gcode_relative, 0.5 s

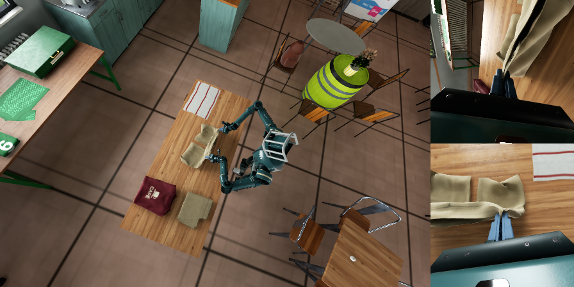R 526 -173 1027, 51 0 -86, 15 -99 9, 3. L 543 165 1019, 73 0 -69, -69 0 -73, 4. Base. Camera 519 678 2724, 0 -37 -93, -92 -37 15

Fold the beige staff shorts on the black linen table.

T1 G91 G1 X-37.9 Y0.0 Z-38.2 A-0.2 B4.1 C0.0 S2.4
T2 G91 G1 X-39.1 Y0.0 Z-39.4 A0.0 B1.0 C0.0 S5.4
